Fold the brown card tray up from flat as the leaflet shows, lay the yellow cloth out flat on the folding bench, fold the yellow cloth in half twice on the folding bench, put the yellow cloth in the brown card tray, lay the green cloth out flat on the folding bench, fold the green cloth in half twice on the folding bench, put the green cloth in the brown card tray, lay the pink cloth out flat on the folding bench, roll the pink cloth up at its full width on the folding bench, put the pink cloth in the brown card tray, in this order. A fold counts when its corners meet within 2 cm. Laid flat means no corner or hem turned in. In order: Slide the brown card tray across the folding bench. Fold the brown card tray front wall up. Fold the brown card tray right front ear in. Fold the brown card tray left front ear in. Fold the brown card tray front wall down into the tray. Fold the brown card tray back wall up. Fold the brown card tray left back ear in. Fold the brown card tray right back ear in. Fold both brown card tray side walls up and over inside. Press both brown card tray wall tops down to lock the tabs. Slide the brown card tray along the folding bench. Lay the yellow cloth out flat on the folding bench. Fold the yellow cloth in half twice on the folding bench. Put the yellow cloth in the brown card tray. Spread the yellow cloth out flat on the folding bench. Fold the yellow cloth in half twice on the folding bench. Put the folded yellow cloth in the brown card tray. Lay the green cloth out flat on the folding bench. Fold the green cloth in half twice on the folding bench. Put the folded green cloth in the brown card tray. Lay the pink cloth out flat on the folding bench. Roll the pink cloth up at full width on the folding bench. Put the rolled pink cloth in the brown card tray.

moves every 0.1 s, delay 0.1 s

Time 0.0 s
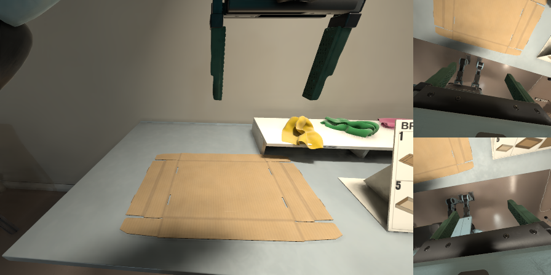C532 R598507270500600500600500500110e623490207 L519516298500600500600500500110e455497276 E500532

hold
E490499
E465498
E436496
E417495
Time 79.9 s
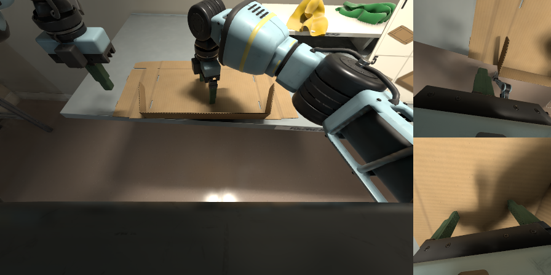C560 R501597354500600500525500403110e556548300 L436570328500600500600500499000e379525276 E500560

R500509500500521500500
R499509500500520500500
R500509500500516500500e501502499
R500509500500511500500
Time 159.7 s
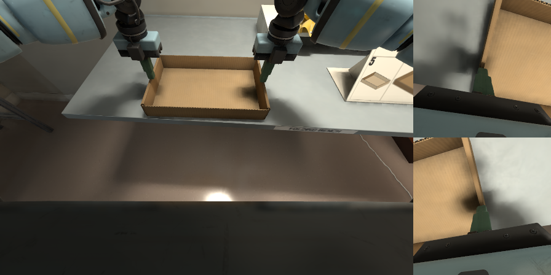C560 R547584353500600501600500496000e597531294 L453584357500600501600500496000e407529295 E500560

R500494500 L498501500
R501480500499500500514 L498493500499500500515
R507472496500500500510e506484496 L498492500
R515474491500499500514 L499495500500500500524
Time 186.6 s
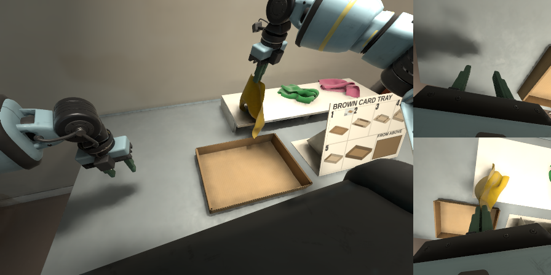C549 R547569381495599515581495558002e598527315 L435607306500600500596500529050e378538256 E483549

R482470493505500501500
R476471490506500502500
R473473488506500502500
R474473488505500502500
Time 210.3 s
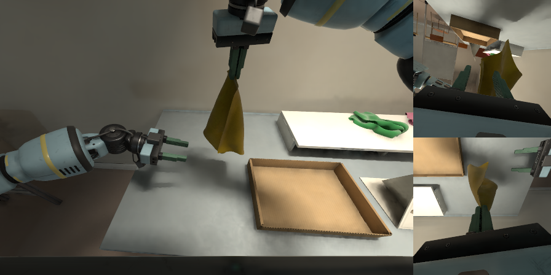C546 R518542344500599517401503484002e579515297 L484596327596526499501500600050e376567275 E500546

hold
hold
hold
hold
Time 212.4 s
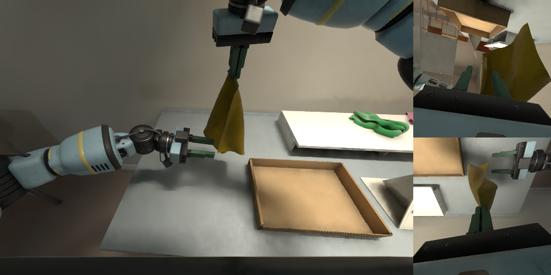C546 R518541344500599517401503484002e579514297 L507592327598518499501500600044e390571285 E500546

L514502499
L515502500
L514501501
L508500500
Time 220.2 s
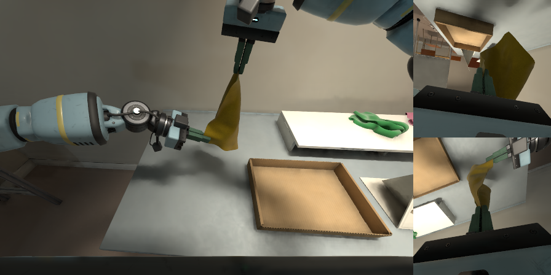C546 R521540348492598517402489517002e583515296 L501586333588546507496493600002e389544290 E500546

R503502504500512505500 L483492508502498511500
R502503503500512505500 L483491508502498511500
R501504503499512505500 L483491509502498512500
R501504504499512505500 L484492508502498512500
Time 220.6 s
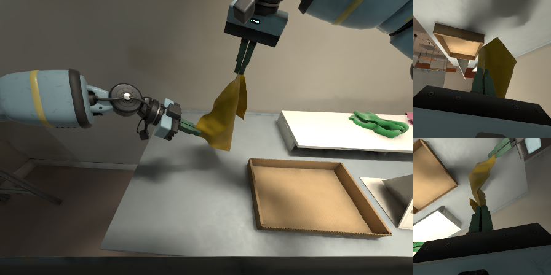C546 R522541349488598518408482535002e585516296 L494582336579561511495488599002e389530287 E500546

R502505504500512505500 L484492508503498511500
R501506503500512505500e507501499 L484492509503498511500
R500507503499512505500 L485492509502498511500
R501507503499512504500 L486493508502498511500e510475495
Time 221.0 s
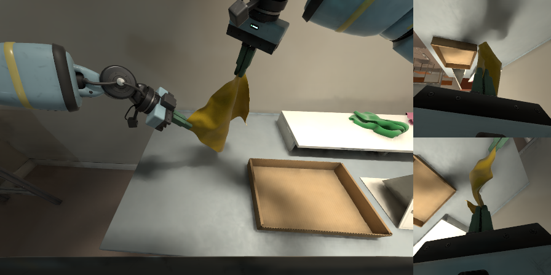C546 R522543351484597520418476552002e588518296 L486578340567573516494483598002e391518285 E500546

R501509504500512505500 L485493508502498512500e511476495
R501510504500512505500 L486493508502498512500e509483496
R500512503499512505500 L487495508502498511500e506491498
R499510503500512505500 L487493509503498511500e505493499
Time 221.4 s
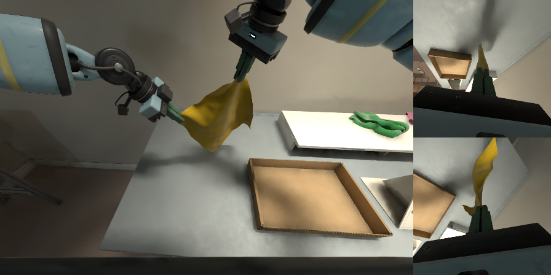C546 R522547352481596522431471566002e590520295 L480575343553583520494480598002e395509283 E500546

R498512503500512505500 L487494509503498512500e505494500
R498514503499512505500 L487496509502498512500e506497502
R499514503499512505500 L488496509502498511500e506497502
R499515502499512505500 L488496509503498511500e508494501
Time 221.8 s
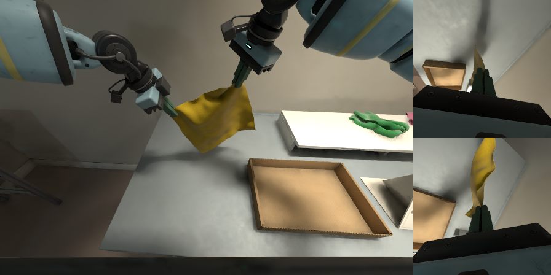C546 R522553354478594525447467578002e593523296 L474573347537589525496475597002e398507283 E500546

R498514502500512505500 L489495509503498511500e509494502
R498516502500512505500 L489496508502498511500e508498504
R497515502500512505500 L489495509502498511500
R496518503499512505500 L489497509502498512500
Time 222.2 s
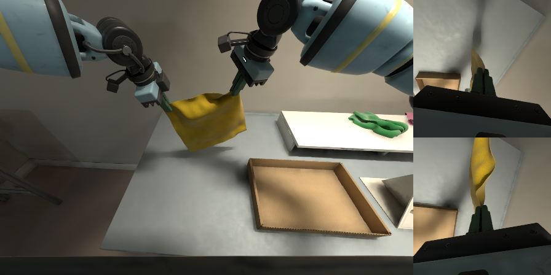C546 R521560355476592530465463586002e595527296 L469571352521593530497470595002e401506285 E500546

R495519503499512505500 L489496509503498512500e511496503
R496518502499512505500 L490495509503498511500e509501504
R496516502500511505500 L491496509502498510500e511499504
R497509501500506503500 L495497505501499507500e508498502
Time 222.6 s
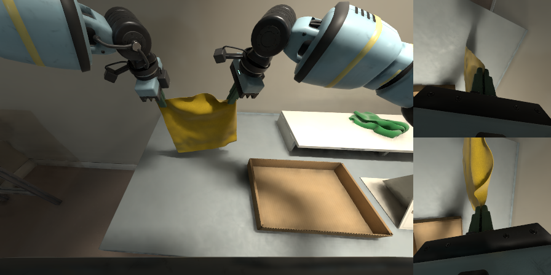C546 R519567356475591532485463592002e596530296 L464569355504594533500467594002e406503285 E500546

L499497502e503497500
hold
hold
hold
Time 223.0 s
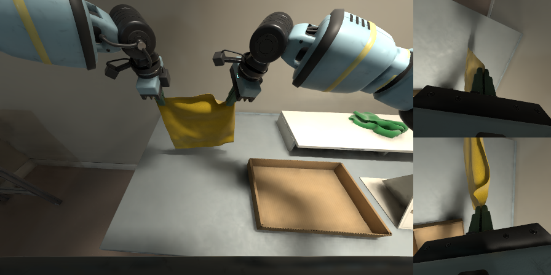C546 R518569356474591534488462592002e597532296 L464569357500594534501466594002e408503286 E500546

hold
hold
R501500501
hold
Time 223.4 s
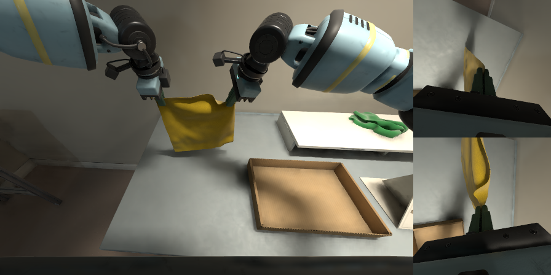C546 R518569356474591534488463592002e597532296 L464569357500594534501466594002e408503287 E500546

R500500500500501500500
hold
hold
hold
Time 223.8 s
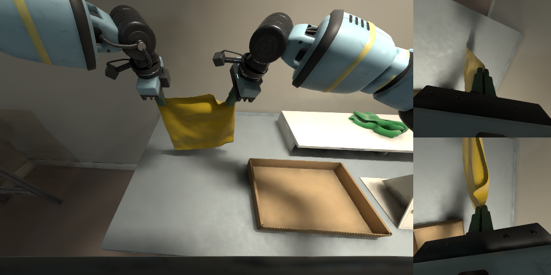C546 R519569356475591534489462592002e597532296 L464569357500594534501466594002e408503287 E500546

hold
hold
hold
hold
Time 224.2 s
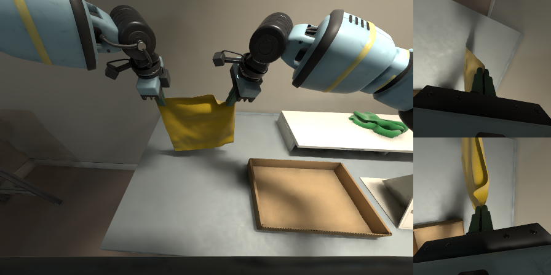C546 R519569356475591534489462592002e597532296 L464569357500594534501466594002e408503287 E500546

hold
R500510505 L500509505
R500520510 L500517510
R500524513 L500522512
R500522511 L500520510
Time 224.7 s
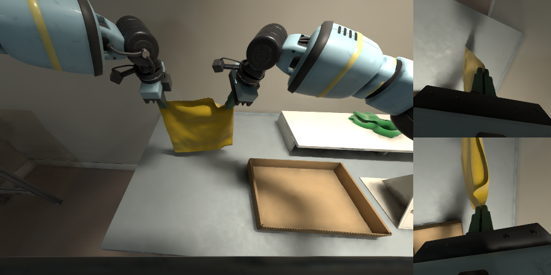C546 R518575359475591534489463592002e596535297 L464574359499594534501466594002e409505288 E500546

R499521499500499499500 L500520498
R500521487500498498500 L500520487
R501521482500498497500e507504497 L500522481
R501522482499498497500e507504497 L499522480e490506499
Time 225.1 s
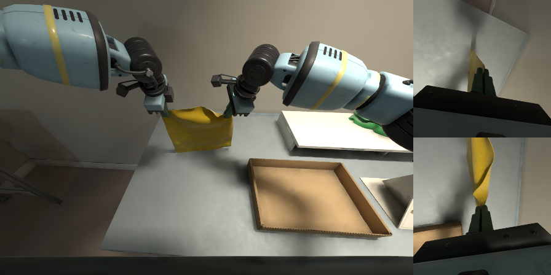C546 R518584357476591533486463592002e596539298 L464583357499594534501466594002e409509290 E500546

R500521481499497497500e506506498 L499522482e488511500
R500521481499497497500e506507498 L499524483
R500519481499497498500e505506498 L500522483
R500520481499498498500 L501521482
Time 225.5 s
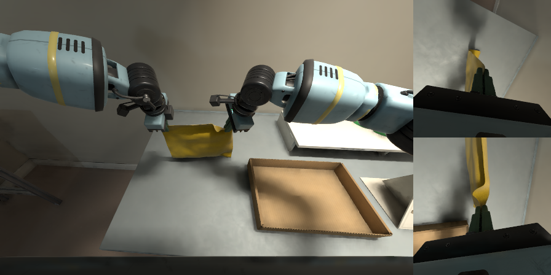C546 R518593349478592531481465591002e599542296 L463593349500594534501466594002e405512290 E500546

R499522479499497497500 L499523479e489516502
R499521479499496496500 L498523478e487519502
R499522479499495496500 L498522478499500500500
R499522480498495497500 L500520478
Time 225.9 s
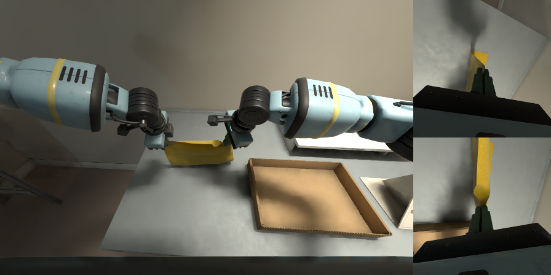C546 R518603340481594529474467591002e600545296 L463603340499594534501466594002e401518291 E500546

R501522479498496497500 L501522477499500500500
R501521479499496496500 L500523476e494515502
R500521478499495496500 L500522477499500500500e492521503
R499522477498495497500e499509501 L500522478
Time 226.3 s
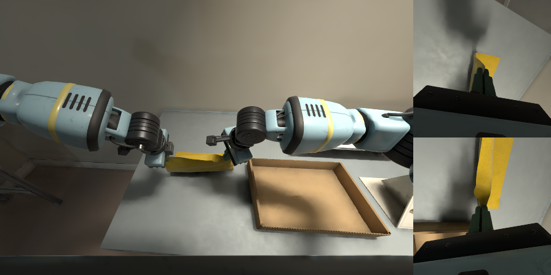C546 R518613331485595526466470589002e600549296 L463613330500594533501467594002e399523292 E500546

R501524477498496496500 L499523478499500500500
R501517480500496497500 L500517480
R502523477498496496500 L499524476499500500500e497520503
R501520479498495496500 L499522476499500500500e493527501
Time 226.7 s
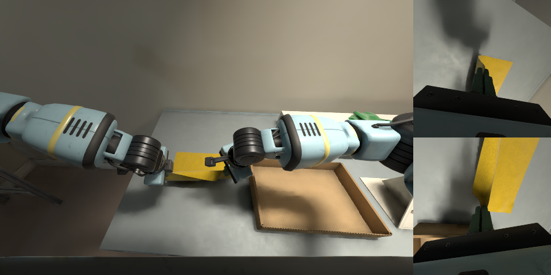C546 R518623321488597523459474587002e600552296 L463622320500595532501468595002e398529293 E500546

R499521479499495497500 L499521476e494526501
R498521479499495497500 L499520477499500500500
R500517481498495496500 L500517480
R500512484498495496500 L500512483499500500500
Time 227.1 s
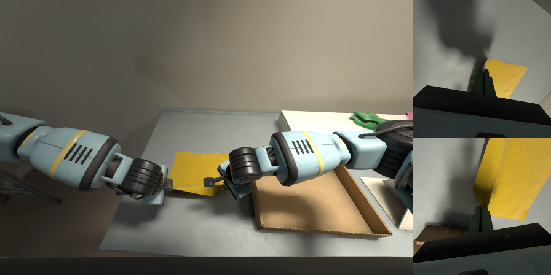C546 R518631311492598520451478584002e598557296 L463631309500595531501469595002e396540293 E500546

R500512485498495496500 L499512484498500500500
R500512486498495496500 L499511485498500500500
R500512485498495496500 L500511485498500500500
R500512485498494496500 L500511484498500500500
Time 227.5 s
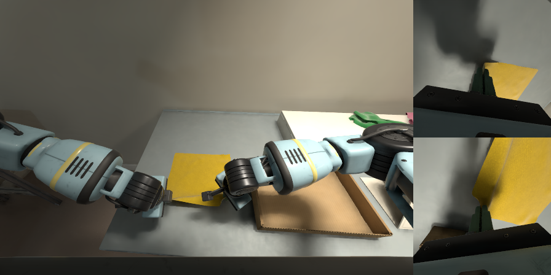C546 R518637305496598517443484581002e595560297 L462636302500596528501472596002e396544294 E500546

R500511486498494497500 L499510484498500500500
R501510487498495497500e493502502 L499509485e495518496
R501507491 L500506491499500500500e495515496
R499502497499499499500
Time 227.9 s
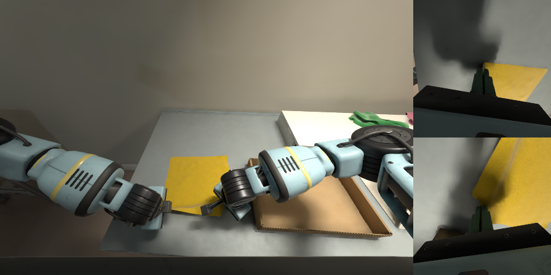C546 R518641299500599514437489576002e592562298 L462641296500597526501474597002e395551293 E500546

hold
hold
hold
hold
R502500498500500500514 L500500497500500500511
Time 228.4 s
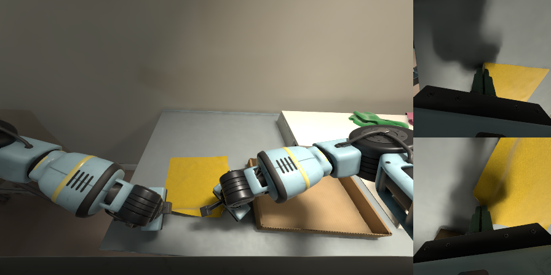C546 R518642298500599513436490576002e591562298 L462641296500597526501474597002e395552293 E500546

R504500496500500500524 L499499495500500500525
R505500495 L499499494
R505500496500500500517 L500499493500500500518
R504500496 L500499493
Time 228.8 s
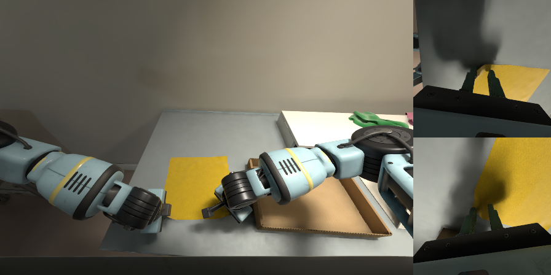C546 R520642297500599513436490576026e592562298 L462641294500597526501474597027e395552293 E500546

R504498495 L500499494
R506493494499500500500 L499495493498500500500
R507489494498500500500 L497490492495500500500
R507487493497500500500 L496488492494500500500
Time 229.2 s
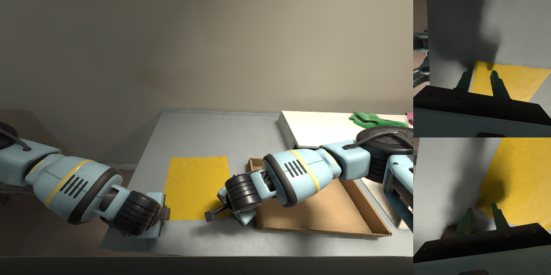C546 R522640295500599513436490576040e595561297 L462640291500597524501476597040e394553293 E500546

R507486494496501500500 L496488493494500500500
R506483498496507500500 L495485499494500500500
R505480502496512501500 L493481506493500500500
R504479504496514501500 L492480508492500501500e491477493
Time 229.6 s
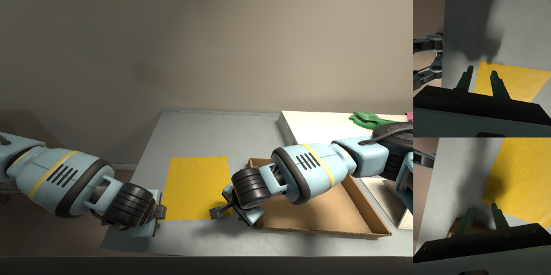C546 R525634293500600508440494580040e599558296 L460634289500599516501484599040e391547291 E500546

R503479505496515500500 L493480508492500500500e492479493
R503480505496515500500 L493479508492500500500
R503482504496514501500 L493481507493500500500
R502488502498509501500 L496487505496500500500
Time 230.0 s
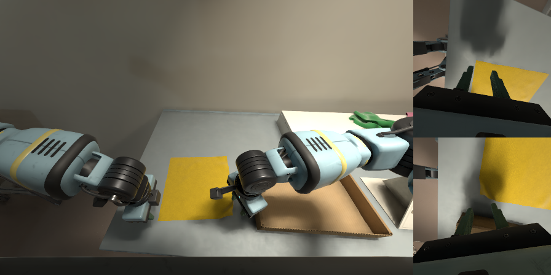C546 R527624294500600502459499591040e602553295 L457624292500600503501497600040e386538287 E500546

R501497501
hold
hold
R495508502500494500500
